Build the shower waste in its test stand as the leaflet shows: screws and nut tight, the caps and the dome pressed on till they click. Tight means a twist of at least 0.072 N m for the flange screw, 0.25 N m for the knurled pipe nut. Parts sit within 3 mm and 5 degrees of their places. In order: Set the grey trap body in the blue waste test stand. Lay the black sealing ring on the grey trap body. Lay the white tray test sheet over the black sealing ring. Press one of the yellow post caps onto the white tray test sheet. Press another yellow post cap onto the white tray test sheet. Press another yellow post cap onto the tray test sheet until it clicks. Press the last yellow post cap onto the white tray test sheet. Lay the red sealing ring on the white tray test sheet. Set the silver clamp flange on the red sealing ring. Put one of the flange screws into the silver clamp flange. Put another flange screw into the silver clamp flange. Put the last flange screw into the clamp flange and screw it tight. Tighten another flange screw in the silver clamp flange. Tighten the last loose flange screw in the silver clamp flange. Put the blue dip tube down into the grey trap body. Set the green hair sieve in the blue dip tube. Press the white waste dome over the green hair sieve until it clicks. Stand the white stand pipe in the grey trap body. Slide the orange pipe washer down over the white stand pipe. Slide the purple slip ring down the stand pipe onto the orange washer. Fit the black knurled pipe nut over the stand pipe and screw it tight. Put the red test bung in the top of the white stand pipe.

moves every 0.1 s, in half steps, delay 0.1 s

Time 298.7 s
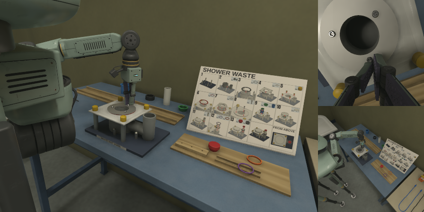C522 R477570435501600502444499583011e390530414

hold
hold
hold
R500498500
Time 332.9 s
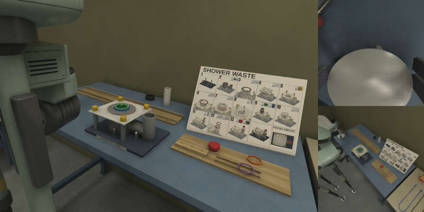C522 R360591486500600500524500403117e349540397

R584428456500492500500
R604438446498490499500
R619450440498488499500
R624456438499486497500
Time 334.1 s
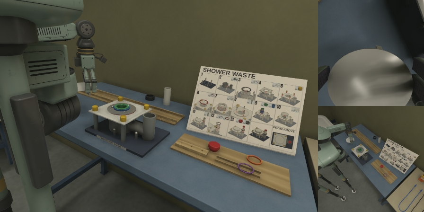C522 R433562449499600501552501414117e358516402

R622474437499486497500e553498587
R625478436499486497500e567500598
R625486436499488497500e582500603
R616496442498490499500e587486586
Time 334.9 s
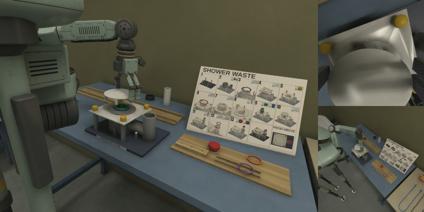C522 R474563429499600500563501422117e385515433

R503518499
hold
hold
hold
R500504500
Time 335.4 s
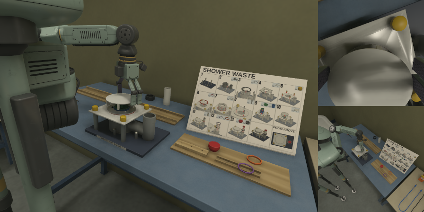C522 R474565429500600500563500422117e384516433

R500510500
R500518500
R500520500
R500516500
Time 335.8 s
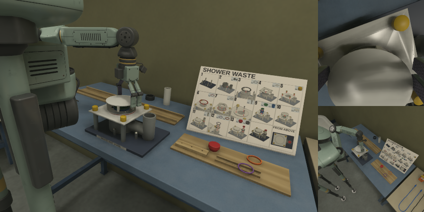C522 R474569429500600500563500422117e384517434

R500512500
R500510500
R500508500
hold
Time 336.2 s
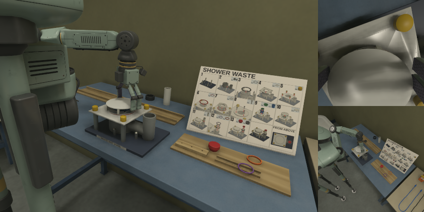C522 R474571429500600500563500422117e384518434

R500502500500500500500
hold
hold
R500504500
R500506500
R500508500
R500510500
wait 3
R500510500500500500515
hold
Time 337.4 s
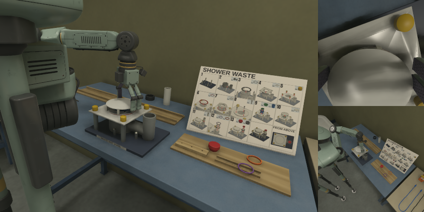C522 R474571429499600500563500422117e384518434

hold
R500498500
R502494501
R508496507
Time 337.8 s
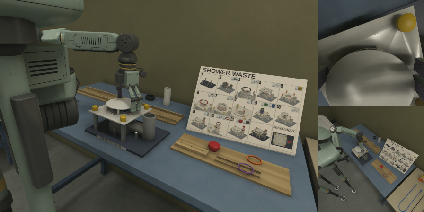C522 R474572429499600500563500422120e384518434

R512492508
R510482508
R505476504
R501476503
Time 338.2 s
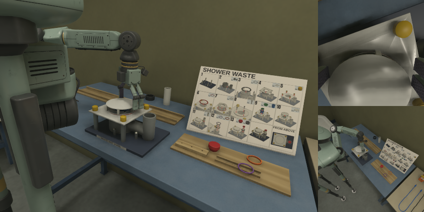C522 R476570430499600500563500422120e386517435

R499482502
hold
R500498500
hold
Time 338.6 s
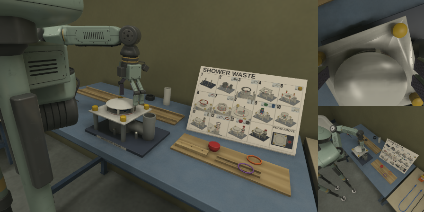C522 R476566430499600500563500422120e386516434

hold
R500486500
R502470501
R508450509500502500500
R515440524500506500460
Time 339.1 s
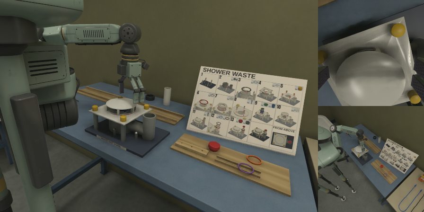C522 R476562430500600500563500422120e387514434

R532446557500514500460
R549464588500520500460
R559480608502524501460
R565492616502528501460
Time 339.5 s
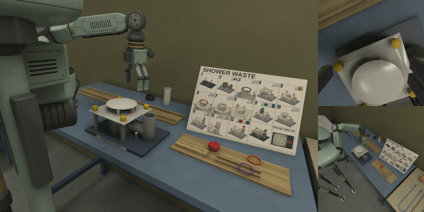C522 R484552444500600499554500416103e398513439

R565500616502530501460
R565506621502532501468
R564512618503534499500
R563516614503534499500
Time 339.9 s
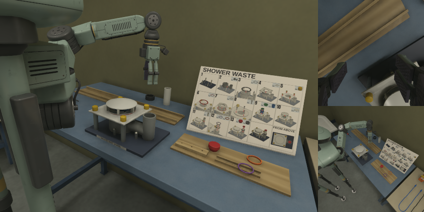C522 R497552468499600499535499406067e416517447

R567520617503534499500
R565522616503532499500
R563528616505528497500
R560536611505526497500
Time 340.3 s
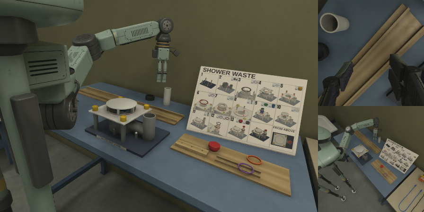C522 R510555492500600498512498401058e438522451

R548546590504520499500
R535552566504516499500
R520546540
R509534518504504499500
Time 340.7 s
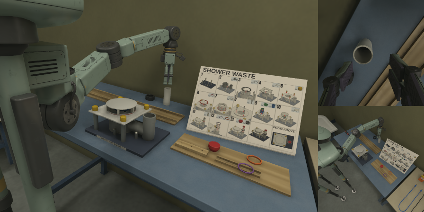C522 R519565508500600499499499400058e455528450

R503518505
R501508503
hold
hold
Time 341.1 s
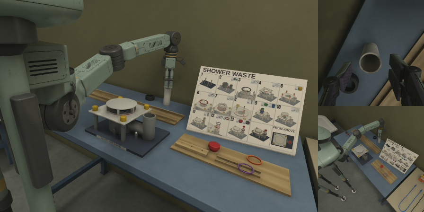C522 R520568509500600500498500400058e455529450

R500508500
R500518500
R502534501
R500542500
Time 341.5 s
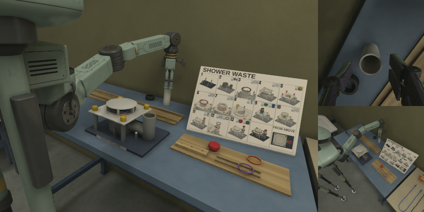C522 R520570510500600500498500400058e454530451

R500538500
R500526500
R500512500
hold
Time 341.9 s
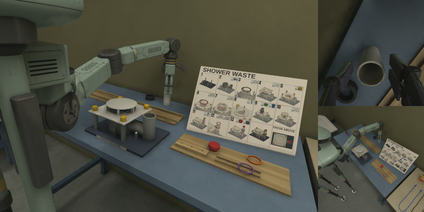C522 R520577510500600500498500400058e452533452

hold
R500500500500500500460
R500500500500500500460
R500500500500500500460
